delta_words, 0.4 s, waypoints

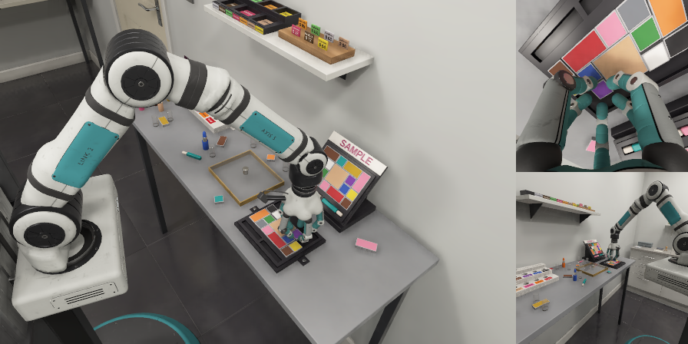R 111 790 647, -1 100 -2, 82 2 57, 31, tips 0 -24 147, 23 -8 147, 14 19 147, -14 19 146, -22 -7 146. Base. Camera 826, 0 67 74, 100 0 0

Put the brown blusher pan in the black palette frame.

R left 5 up 16 away 11 open 5t500497500i503499500m502503500r497504500l496498500 B500500500
